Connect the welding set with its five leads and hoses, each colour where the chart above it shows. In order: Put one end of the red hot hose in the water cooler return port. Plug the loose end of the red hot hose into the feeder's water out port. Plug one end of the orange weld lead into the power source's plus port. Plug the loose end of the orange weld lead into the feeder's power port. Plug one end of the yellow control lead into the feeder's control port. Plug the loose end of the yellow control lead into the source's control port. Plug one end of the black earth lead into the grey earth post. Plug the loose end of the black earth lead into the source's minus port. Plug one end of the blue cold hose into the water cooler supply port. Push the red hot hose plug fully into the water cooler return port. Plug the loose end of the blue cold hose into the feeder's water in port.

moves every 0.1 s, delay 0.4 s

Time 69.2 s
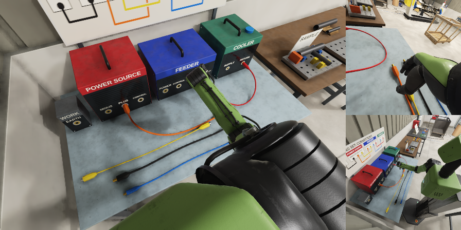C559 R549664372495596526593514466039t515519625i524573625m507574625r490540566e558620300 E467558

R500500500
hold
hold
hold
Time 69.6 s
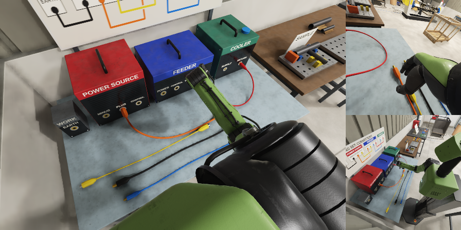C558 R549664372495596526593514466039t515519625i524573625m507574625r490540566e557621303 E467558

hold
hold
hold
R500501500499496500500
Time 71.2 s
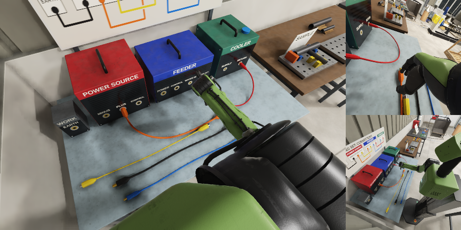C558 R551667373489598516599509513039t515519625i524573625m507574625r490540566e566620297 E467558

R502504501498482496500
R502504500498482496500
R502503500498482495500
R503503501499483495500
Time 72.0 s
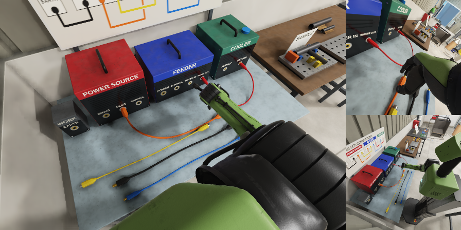C558 R553670374496600505578501562039t515519625i524573625m507574625r490540566e575618291 E467558

R502503500499483494500
R502504500499482494500
R502504499499482494500
R502503499499483494500
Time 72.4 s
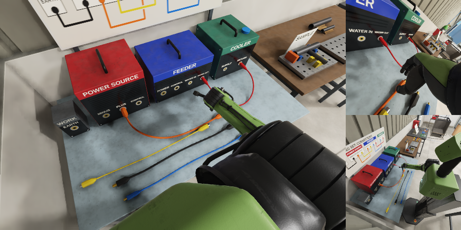C558 R554672374503600502559496581040t515519625i524574625m507574625r490540566e579616289 E467558

R502503500500483494500
R502504500500483493500
R502504499500483493500
R502504499500483493500
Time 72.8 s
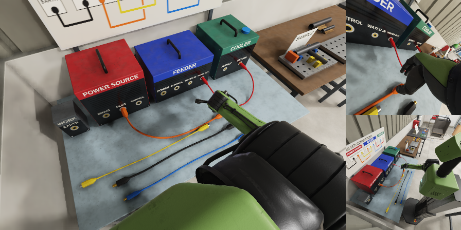C558 R555673374512599503536493593040t515519625i524574625m507574625r490540566e582615287 E467558

R502504499500483493500
R502503499501483493500
R502504499501483493500
R502504499501483492500
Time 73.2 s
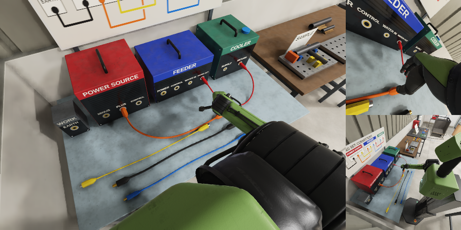C558 R556675374520598507510491599040t515519625i524574625m507574625r490540566e586613285 E467558

R502504499501483492500
R502504499501484492500
R503505499502484492500
R506507499502484492500
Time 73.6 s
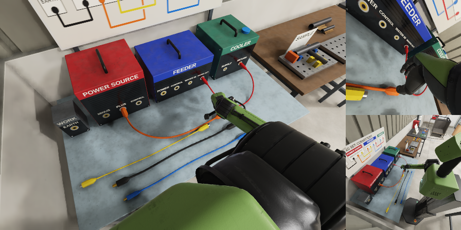C558 R557676374529595514483490598040t515519625i524574625m507574625r490540566e589611284 E467558

R511509499502486492500
R515511500501491494500
R516511500500497496500
R511507500
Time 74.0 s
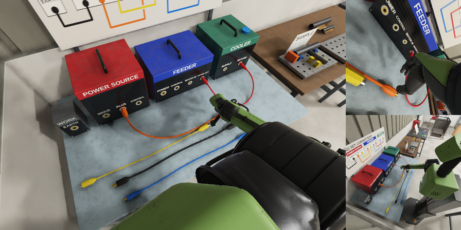C558 R558678374535590524459492591040t515519625i524574625m507574625r490540566e591609282 E467558

hold
hold
hold
hold
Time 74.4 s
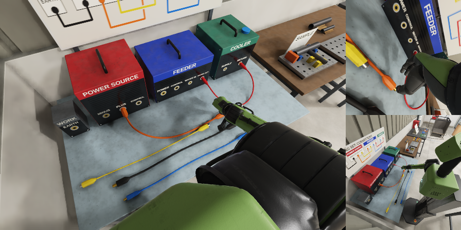C558 R564683374540587529449495586040t515519625i524574625m507574625r490540566e592608282 E467558

R499509498499501501500
R499519497
R499522497499502501500
R499519499499502501500
R500516500
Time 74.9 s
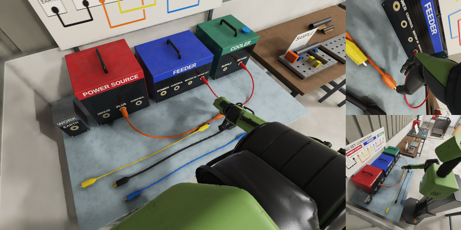C558 R565683374540587528449495586040t515519625i524574625m507574625r490540566e592608282 E467558

R500512500499501500500
R500507500
hold
hold
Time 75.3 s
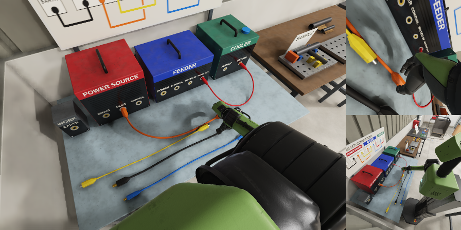C558 R564692373539589526451496587040t515519625i524574625m507574625r490540566e586614281 E467558

Rt500505500i500496500m500496500
Rt500506500m500495500
Ri500496500m500495500
Rt500505500i500496500m500495500
Rt500505500i500496500m500495500
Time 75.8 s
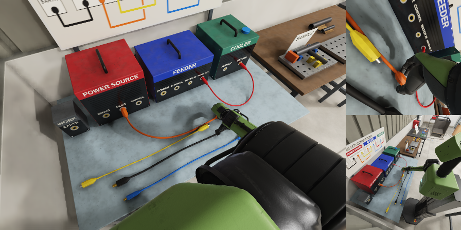C558 R564695373539589525452497587040t515519625i524574625m507574625r490540566e584616281 E467558

Rt500505500i500496500m500495500
Rt500500499i500496500m500499500
Ri500495500
Rt501510497i499497499m500495498
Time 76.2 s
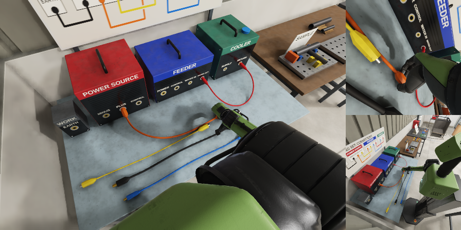C558 R564695373539589525452497587028t515526625i524569625m506568625r490540566e584616281 E467558

Rt502526492i498492497m499489495r500501498
Rt504537485i497485495m499483493r500500497
Rt504538483i497482494m499481492r500500497
Ri498482493r500500497
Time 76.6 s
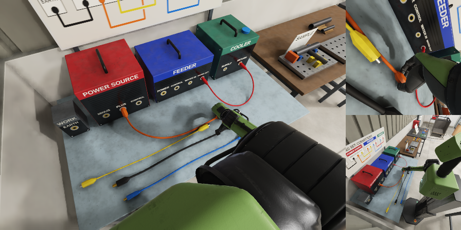C558 R564695373539589525452497587024t515526624i524565626m507566626r490540566e584616281 E467558

Ri498481493m499481491r500500497
Rr500500497
Rr500501497
hold
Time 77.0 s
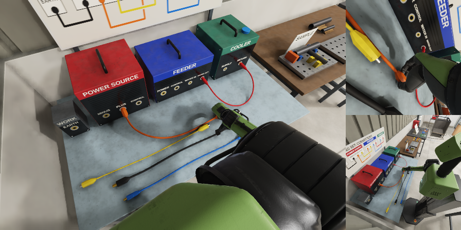C558 R564695373539589525452497587020t515530624i523565625m507565625r490540563e584616281 E467558

R500498500i498482493r500501497
R499489500501499500500
R496479500502498500500
R490474500502497500500r500501499
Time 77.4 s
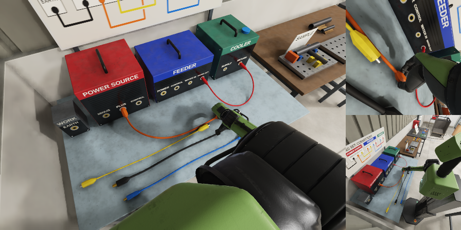C558 R564695373539589525452497587020t515530624i524565625m508565625r490541559e584616281 E467558

R486475500502498501500
R490484500
R496494499500499500500
hold
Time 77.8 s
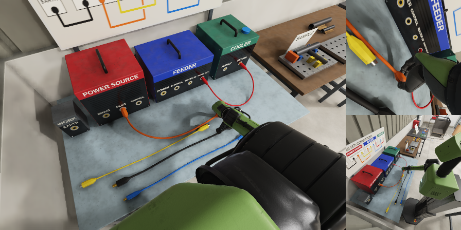C558 R563689373539588527450496586020t515530624i525564625m508565625r490542556e587613281 E467558

hold
R495500500500498497500
R489499500499496494500
R481498501499493490500
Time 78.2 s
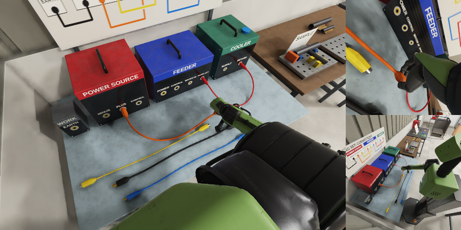C558 R560683373538588529448494585020t515530624i525564625m508565625r490543556e590610281 E467558

R477497501498490487500
R475498500497489485500
R475498500497488486500
R476498500496488486500
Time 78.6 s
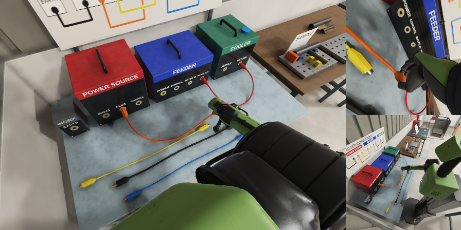C558 R557683373542586530444498583020t515530624i525564625m508565625r490543556e588612281 E467558

R477498500496488486500
R476498500495487487500
R477498500495487488500
R477498500495487488500t506537483
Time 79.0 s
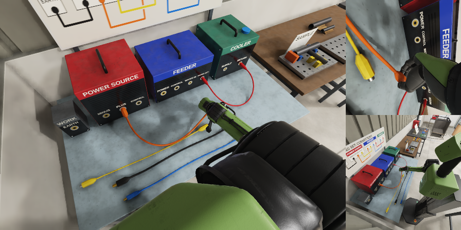C558 R547682373554577535432514572020t515530624i525564625m508565625r490543556e579619281 E467558

R478499500495486489500
R478499500495486489500
R479498500494486489500
R479497500494486490500
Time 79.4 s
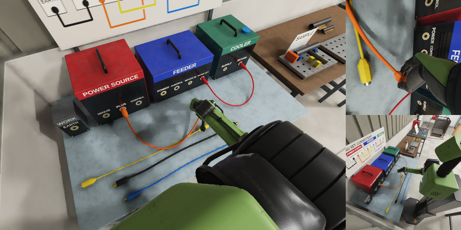C558 R538682373561568541425533557020t515530624i525564625m508565625r490543556e569624282 E467558

R479498500495485490500
R480498499495485490500
R480498499495485491500
R480498500495484491500
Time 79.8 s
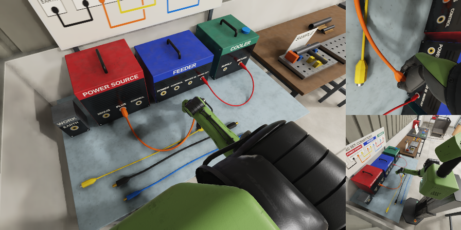C558 R529681374562562548422550538020t516530624i525564625m508565625r490543556e560628284 E467558

R481498500495484491500
R482497500495484492500
R481497499495484492500
R480498501495484493500
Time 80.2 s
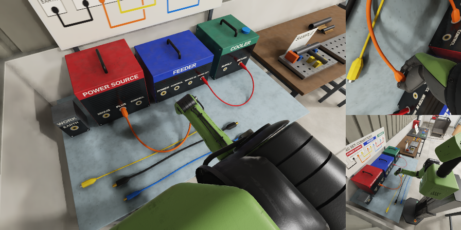C558 R521680374558557558423562516020t517530624i525565625m508565625r490543556e551630285 E467558

R477500502496484494500
R471502506497486497500
R467505508497489499500
R470506509498494501500t503537483
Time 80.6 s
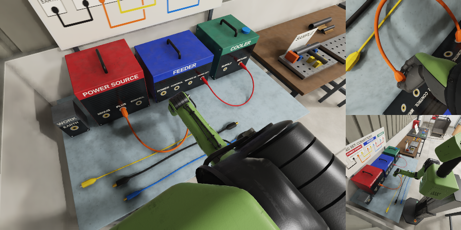C558 R513679374550554567431572493020t517530624i525565625m508564625r490543556e544631287 E467558

R478505507499497502500
R488503503
R496500500500500501500
hold
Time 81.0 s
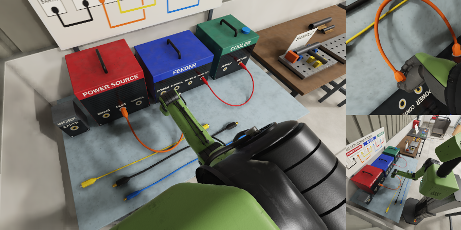C558 R501680377539556573437574478020t517530624i525565625m508564625r490543556e534630290 E467558

hold
R497501505499499499500
R493500511497499498500
R490499517496499498500
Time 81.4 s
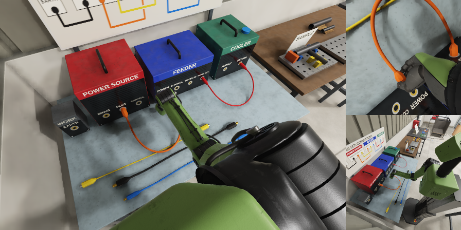C558 R496681378537557573436573477020t517530624i525565625m508564625r490543556e529629292 E467558

R489499519495499497500
R490500517496499498500
R492499513498499499500t502537483
R493499510
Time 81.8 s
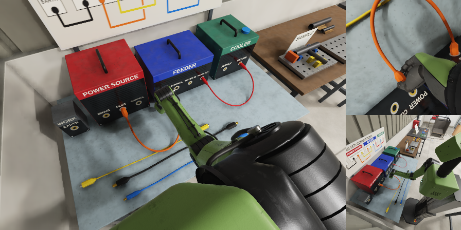C558 R495682381538558572437573474020t517530624i525565625m508564625r490543556e527628295 E467558

R494499510
R495500508499500500500
R496499506
hold
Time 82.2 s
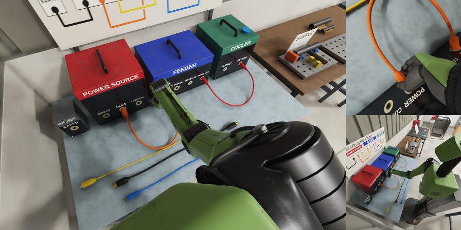C558 R491682388538560570439574470020t517530624i525565625m508564625r490543556e520623304 E467558

hold
R499499502
hold
hold
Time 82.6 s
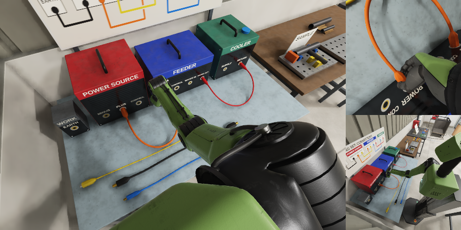C558 R489682391539561569440573469020t517530624i525565625m508564625r490543556e517620308 E467558

hold
hold
hold
R497498505
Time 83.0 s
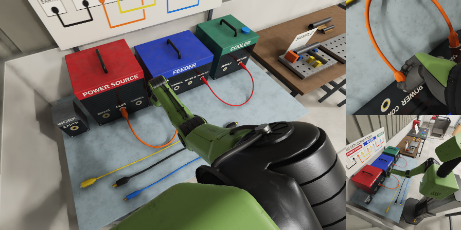C558 R489682391538561569440573469020t517530624i525565625m508564625r490543556e517620308 E467558

R496498508
R495498510
R495498510
R494497511501500501500
R494496513
hold
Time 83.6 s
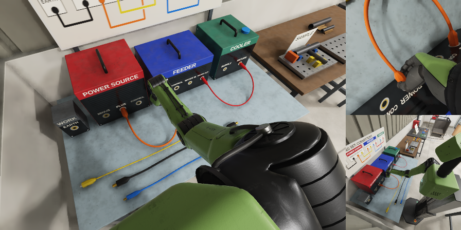C558 R489682392538561569439573469020t517530624i525565625m508564625r490543556e516619310 E467558

Rt500536483i496483494
R498498505
R500498501
R500498501
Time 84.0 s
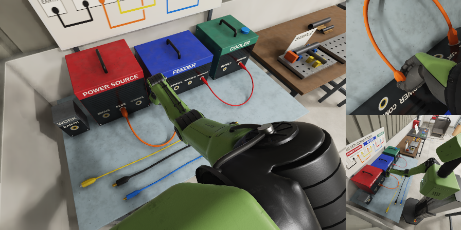C558 R487682395539562569439573468020t518530624i525565625m508565625r490543556e514616313 E467558

hold
hold
R500498500500500500500
R500498498
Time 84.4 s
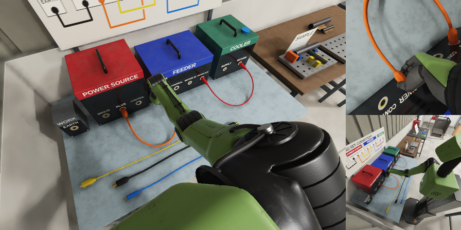C558 R488682394538561569439573469020t517530624i524565625m508564625r490543556e515617312 E467558

hold
R500499498t500528489i498487496m498486494
R500498499t500510497i499495499m499495498
R499497499t500499500i500501500m500501500
R496493495499500500500t500498500i500502500m501502500
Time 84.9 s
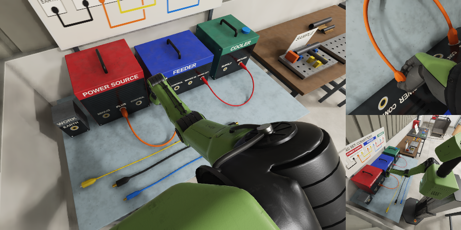C558 R488682393538561569439573469020t517530624i524565625m508565625r490543556e515617311 E467558

R494487488498500500500t500497500i500503500m501503500
R499481478496501499500t500496500i500504500m500504500
R505477471495502498500t500491500i500507500m499506500r500498504
R509479471495502498500t499493500i500504500m499505500r500497506
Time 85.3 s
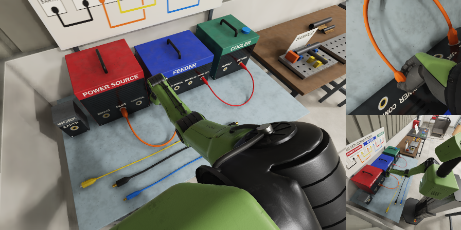C558 R488682393538561569439573469022t516529624i524566625m507566625r490543556e515617310 E467558

R511483476496502498500t499496500m499503500r500498507
R508491486r500500506
hold
hold
